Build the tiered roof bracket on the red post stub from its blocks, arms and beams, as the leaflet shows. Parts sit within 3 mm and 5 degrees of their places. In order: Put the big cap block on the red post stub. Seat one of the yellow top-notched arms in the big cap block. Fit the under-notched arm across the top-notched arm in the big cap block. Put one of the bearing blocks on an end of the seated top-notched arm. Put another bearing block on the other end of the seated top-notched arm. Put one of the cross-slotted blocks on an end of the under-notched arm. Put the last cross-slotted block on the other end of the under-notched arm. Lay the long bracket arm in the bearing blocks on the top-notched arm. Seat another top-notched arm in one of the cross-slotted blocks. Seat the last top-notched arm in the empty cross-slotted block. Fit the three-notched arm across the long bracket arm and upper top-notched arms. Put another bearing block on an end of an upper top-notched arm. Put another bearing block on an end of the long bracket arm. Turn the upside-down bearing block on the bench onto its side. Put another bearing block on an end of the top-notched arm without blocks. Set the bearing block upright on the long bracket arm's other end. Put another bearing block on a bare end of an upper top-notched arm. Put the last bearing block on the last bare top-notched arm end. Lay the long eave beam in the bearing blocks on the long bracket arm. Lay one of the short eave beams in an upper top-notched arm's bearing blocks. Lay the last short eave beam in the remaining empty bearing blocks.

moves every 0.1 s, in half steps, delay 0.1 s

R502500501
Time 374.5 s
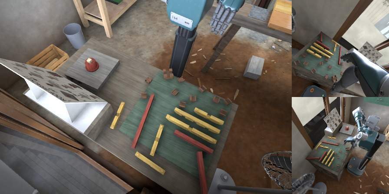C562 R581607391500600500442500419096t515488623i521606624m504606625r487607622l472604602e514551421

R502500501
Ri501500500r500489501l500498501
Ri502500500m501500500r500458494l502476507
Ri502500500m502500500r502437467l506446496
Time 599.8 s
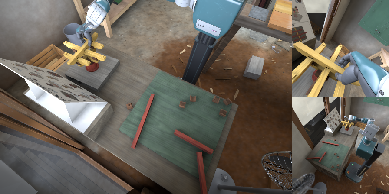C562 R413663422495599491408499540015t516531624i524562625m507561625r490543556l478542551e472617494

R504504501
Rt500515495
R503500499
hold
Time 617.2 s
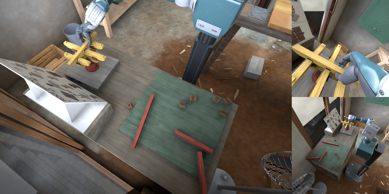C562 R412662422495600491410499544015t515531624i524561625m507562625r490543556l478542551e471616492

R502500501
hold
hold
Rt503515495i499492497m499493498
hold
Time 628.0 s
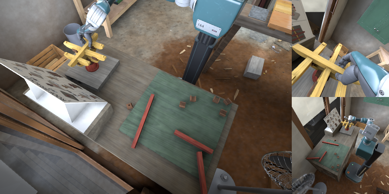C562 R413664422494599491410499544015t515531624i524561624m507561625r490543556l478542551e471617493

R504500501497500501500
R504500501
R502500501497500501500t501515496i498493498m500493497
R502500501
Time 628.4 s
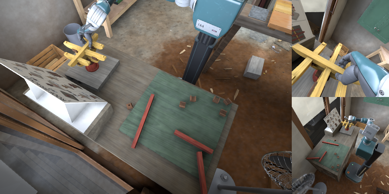C562 R413664422494599490410499544015t515531624i524561624m507561625r490543556l478542551e471617493

hold
R504500501499500502500
hold
hold
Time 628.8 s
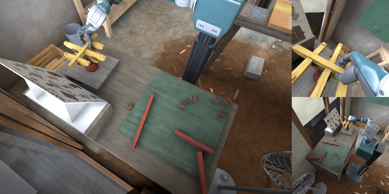C562 R412665422493599489410499544015t515531624i523561625m507561625r490543556l478542551e472617494

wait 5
R504500501
R504502501497500501500
R506504502
R506504502
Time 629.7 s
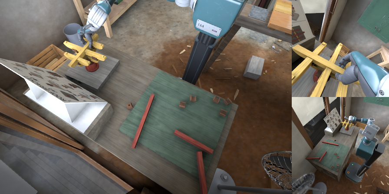C562 R413665422493599488410499544015t515531624i523561625m507561625r490543556l478542551e472617494

R504502501
R504502501
R504502500497500501500
hold
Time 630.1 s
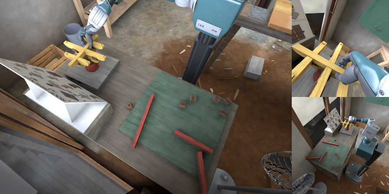C562 R413667422493599487410499544015t515531624i523561625m507561625r490543556l478542551e472617495

hold
hold
hold
R502498501
hold
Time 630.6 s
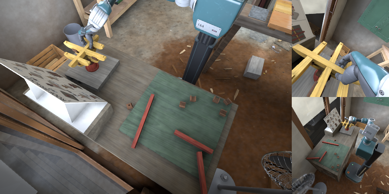C562 R413667422493599487410499544015t515531624i523561625m507561625r490543556l478542551e472617495

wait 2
R504500500t501508498i500497499m499496498
Rt501500500i500499500m500499500
R503498499t500499500i500501500m500501500
R503496499t500498500i500502500m500502500
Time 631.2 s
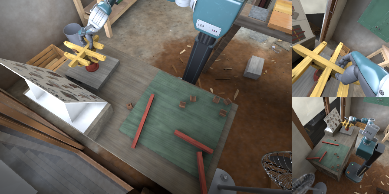C562 R413667422493599487410499544018t515529625i523562625m507562625r490543556l478542551e472617495

R503496499t500498500i500502500m500502500
R503490499t500498500i500503500m500503500
R503468499t500492500i500509500m500509500r500498503l500499503
R503446499t500488500i500514500m500514500r500497504
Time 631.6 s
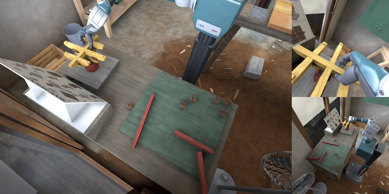C562 R413664422493599487410499544026t515526625i523567625m507567625r490542557l478541551e472617495

R514450492502492501500t500485500i501516501m500515500r500498506l501498506
R528466483502482501500i501510500l501499503
R551480466503464499500m499505500
R572488450503450499500r500500502l500500502
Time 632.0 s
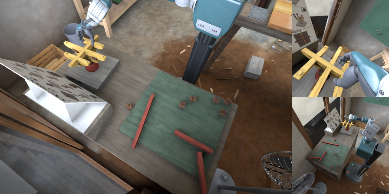C562 R418656418495599487405499531055t515512625i524582625m507582625r490540562l478540556e472616495

R587494441503442499500r500500502
R594496439503438499500r500500502
R594496437501436498500r500500502l500500502
R594496437501436498500r500500502
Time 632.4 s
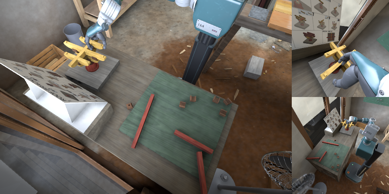C562 R437655405501599488401499487056t515511625i524582625m506582625r490540565l478540558e473616497

R592496438502438501500l501500501
R590498438502438501500
R591500440502438501500
R592504443502438501500l500499500
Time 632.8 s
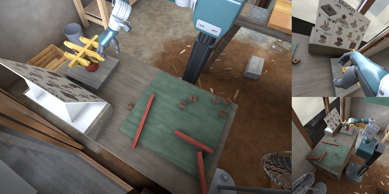C562 R456655392505600492418499443056t515511625i524582625m506582625r490540566l479540559e471617493

R595508446502438501500
R598510449502436501500
R599512452500436500500e488488470
R599516454500438500500e487488465
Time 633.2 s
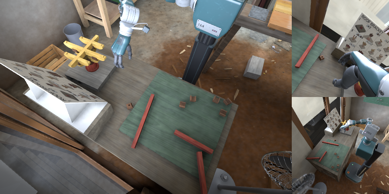C562 R477658381507600496453500412056t515511625i524582625m506582625r490540566l478539559e469617486

R600520456499438502500e488498453
R601526459501438503500
R601524463499438502500
R603528466499438502500
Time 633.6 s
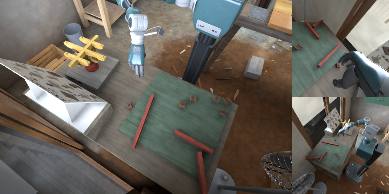C562 R498662372506600500497500400056t515511625i524582625m506582625r490540566l478539559e466619473

R604532469499438502500
R604536469499438502500
R606538474499438502500
R609538477499438502500e507522415
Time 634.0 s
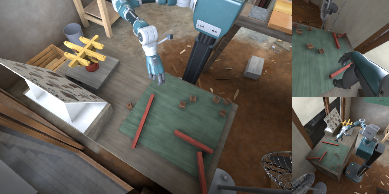C562 R520670365504600502543500410056t515511625i524582625m506582625r490540566l478539559e465624456

R610538480497438501500e512520412
R608536481497438501500e519526409
R608540481497438501500
R606542480497438501500
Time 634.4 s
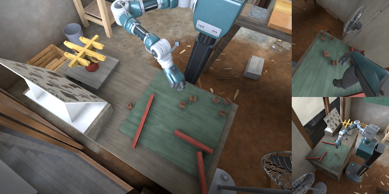C562 R542679361501600502579500438056t515511625i524582625m506582625r490540566l478539559e470629436

R606544480497438501500
R604544479497440501500
R590542483497450501500
R569538488497464501500e545524442
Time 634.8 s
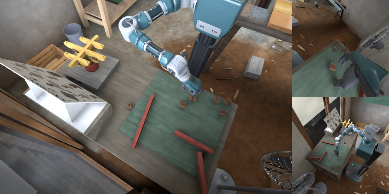C562 R564688356500600501597501477056t515511625i524582625m506582625r490540566l478539559e481637415

R538540495498480499500e528520472
R513540499
R502526501
R502508501
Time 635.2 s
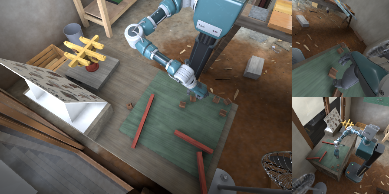C562 R568696356500600501599500486056t515511625i524582625m506582625r490540566l478539559e485641412

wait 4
R502500501
R502502501
hold
hold
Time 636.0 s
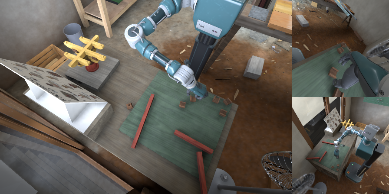C562 R568696356500600500599500486056t515511625i524582625m506582625r490540566l478539559e485641412

hold
R502520501
R502542501497498501500
R502550501
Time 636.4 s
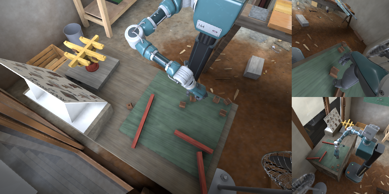C562 R568702355500600500599500486056t515511625i524582625m506582625r490540566l478539559e486644412

R503542499
R504526501
hold
R502500501
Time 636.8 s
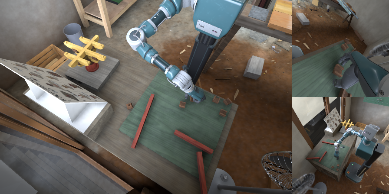C562 R568706356500600499599500487056t515511625i524582625m506582625r490540566l478539559e487647413

hold
Rt500503500i500497500m500497500
Rt500508500i500491500m500492500
Rt500512500i500488500m500488500
Rt500511500i500488500m500488500
Rt500511500i500490500m500490500
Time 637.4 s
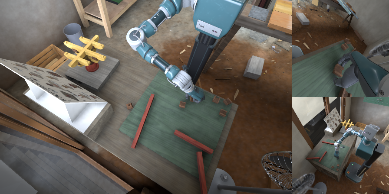C562 R568706355500600499599500487034t515522625i524570625m506571625r490540566l478539559e487647413

Rt500504500i500496500m500495500
Rt500502499i499500500m500499499
Rt501508498i499498499m500497498r500500498l501501499
Rt501513497i499496499m500495498r500500497l501500497
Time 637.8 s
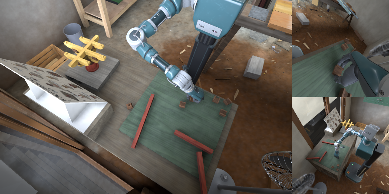C562 R568706355500600499599500487031t515522625i524568626m506568626r490540566l478539559e487647413

Ri499495499r500500497l501500497
R504496501t501513497i499493498m500493498r500500497l501500497
R502474501r500500497
R499450502r500500497l500500498
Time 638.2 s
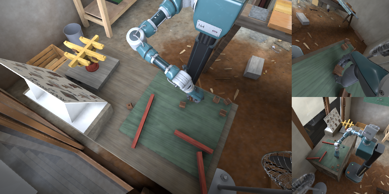C562 R568704355500600499599500486029t515524624i523568625m506568625r490540562l479539555e487646413

R489446507500504500500i500494499r500500497l500500498e481466506
R475454514500512500500
R445456526500524500500r500501497l500501498
R419452540502534501500
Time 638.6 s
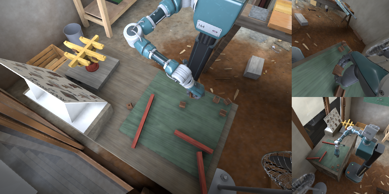C562 R564695357500600499598500480029t515524624i524568625m506568625r490540559l479539553e480639419

R401448548502540501500
R397448551500540500500t500512497r500501499l500501499
R399448552500542500500e455456624
R403448553502542501500e468456625
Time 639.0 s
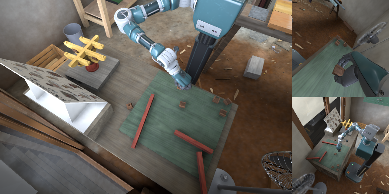C562 R539682369500600499586500449029t515523624i524568625m506568625r490541557l478541552e468631444

R401452552502542501500r499501499l500501499e479458629
R395458550502542501500e492462628
R393460551502544501500
R394462554502544501500
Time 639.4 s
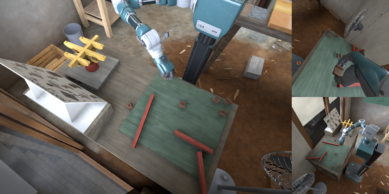C562 R516673380500600500565500424029t515523624i524568625m506568625r490542556l478542551e466622472

R394460554500544500500
R393458551500542500500
R393458551502542501500
R393462551502544501500
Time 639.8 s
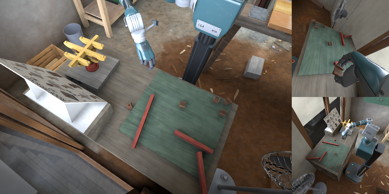C562 R492664392500600500538500407029t515523624i524568625m506568625r490542556l478542551e472617494

R392464553502544501500
R392466553502544501500
R393466551499544502500
R391468551499546502500
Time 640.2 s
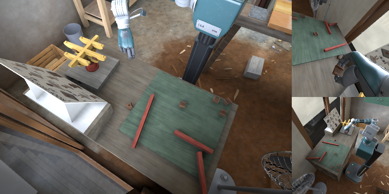C562 R472658402500600500510500400029t515523624i524568625m506568625r490542556l478542551e479614507

R388468552502546501500
R388470552502544501500
R390474553500544500500
R397480551499542502500
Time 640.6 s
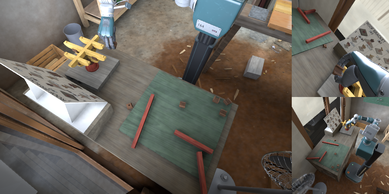C562 R447651413501600500476500403029t515523624i524568625m506568625r490542556l478542551e482612512

R422492541501532503500
R451506527501522503500
R481520512e501506503
R499528504e502506505
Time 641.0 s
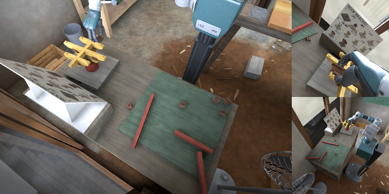C562 R431652421500600500456500410029t515523624i524568625m506568625r490542556l478542551e483612513

R504524501e502502505
R504512501t502512498r500501499e499500504
hold
R504500500500500500500
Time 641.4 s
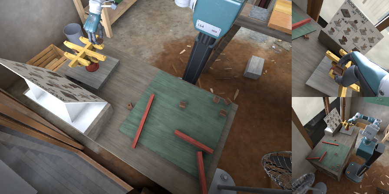C562 R431655421500600500456500410029t515523624i524568625m506568625r490543556l478542551e483613514

hold
hold
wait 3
R506498500
hold
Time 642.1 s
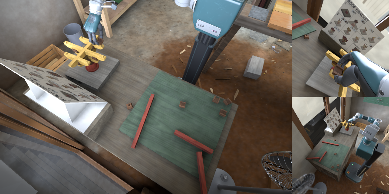C562 R432655421500600500456500410029t516523624i524568625m506568625r490543556l478542551e483613514

hold
hold
R504500501498500499500
R505504504t500513497
R505506504499500497500
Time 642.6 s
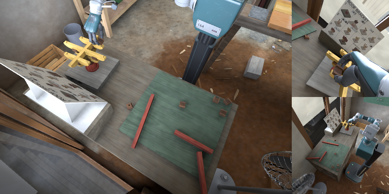C562 R432656422501600499456500410029t516523624i524568625m506568625r490543556l478542551e484613514

R506506502
hold
R504500500
hold
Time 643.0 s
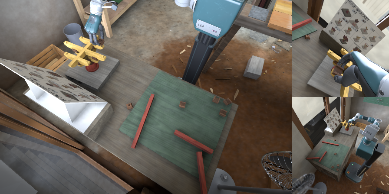C562 R432657422502600499456500410029t515523624i524568625m506568625r490543556l478542551e484613514

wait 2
R502498501499500502500
R500500500
R501502498499500502500
R503504499
R504506500
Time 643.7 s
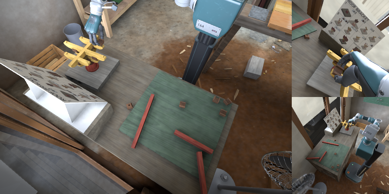C562 R432657422501600499456499410029t515523624i524568625m506568625r490543556l478542551e484613514

R504508501
hold
hold
hold
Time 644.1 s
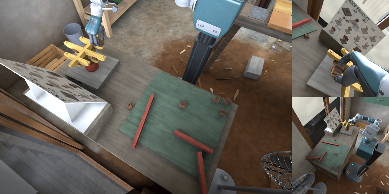C562 R432659422501600499456499410029t515523624i524568625m506568625r490543556l478542551e484613514

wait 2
R504500501t500506499i500497499m500497499
Rt501500500i500499500m500499500
Rt500499500i500501500m500501500
Rt500499500i500502500m500502500
R503496499t500499500i500503500m500503500
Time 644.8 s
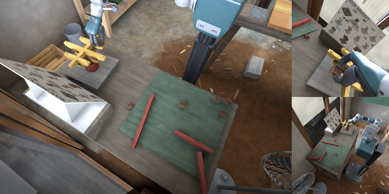C562 R432659422501600499456499410032t516521625i524569625m506569626r490543556l478542551e484613515

R503490499t500498500i500503500m500503500
R504468500t500492500i500509500m500509500r500499504l500499503
R507450498t500490500i500511500m500511500r500499503
R516454491r500498507l501498506
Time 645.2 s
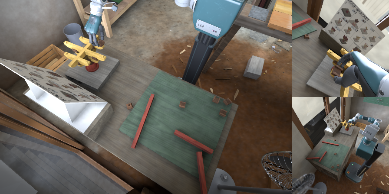C562 R432653422501600499456499410048t515515625i524578625m507578626r490542558l478541553e484613514

R528472476r500499504l501499503
R554492452t500499500l500500503
R578504429500498500500r500500502l500500502
R590514414500496500500
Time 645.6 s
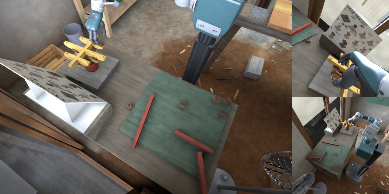C562 R440650414501600499456499410056t515511625i524582625m507582626r490541562l478540557e481613511

R592518409500496500500r500500502
R592522409500496500500r500500502l501500501
R593524411500496500500
R596524416e464512426
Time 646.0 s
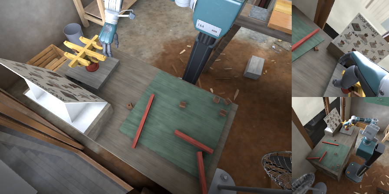C562 R459655395500600499459499409056t515511625i524582625m507582626r490541565l479540558e473616498

R598526422500496500500l500499501e467508417
R600526422
R604530424500496500500
R607534427
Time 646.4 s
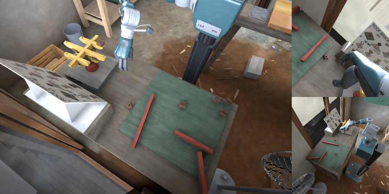C562 R480660378500600499461500408056t515511625i524582625m507582626r490541566l478539559e467619478

R605536433500496500500
R609538438
R612540442500498500500e504526386
R615542445500496500500
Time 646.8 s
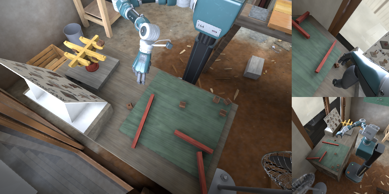C562 R502669363501600500463500407056t515511625i524582625m507582626r490541566l478539559e466625453

R616542448499496502500
R619544455
R618544459500496500500
R617544461e556538397
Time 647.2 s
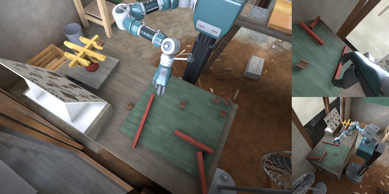C562 R527678352500600500465500406056t515511625i524582625m507582626r490541566l478539559e474634427

R615544462500496500500e562534404
R617544461e574536406
R618542459500498500500e583538411
R610538463500496500500e582532424
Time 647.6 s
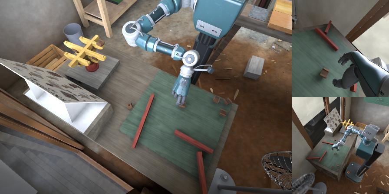C562 R552688344501600500467501405056t515511625i524582625m507582626r490541566l478539559e490642407

R592534471
R558528483
R528522494
R509512499
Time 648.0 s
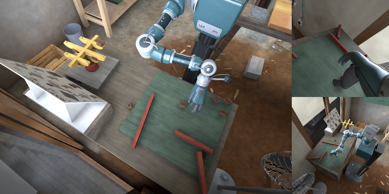C562 R568695338500600501469501405056t515511625i524582625m507582626r490541566l478539559e501646398

hold
hold
hold
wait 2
R499500502
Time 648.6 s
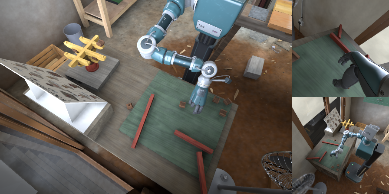C562 R568696338500600500469501405056t515511625i524582625m507582626r490541566l478539559e501647399

hold
hold
hold
B501496500
B503486501
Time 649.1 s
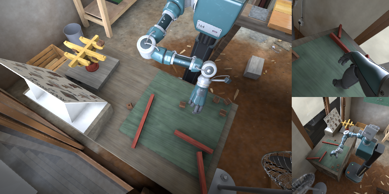C562 R568696338500600500469501405056t515511625i524582625m507582626r490541566l478539559e500647399

B506472502
B509462502
B509460502
B507468501
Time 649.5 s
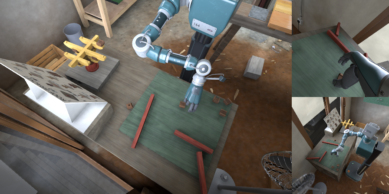C562 R557696343500600500469501405056t515511625i524582625m507582626r490541566l478539559e487647404

B504483501
R511500498
hold
hold
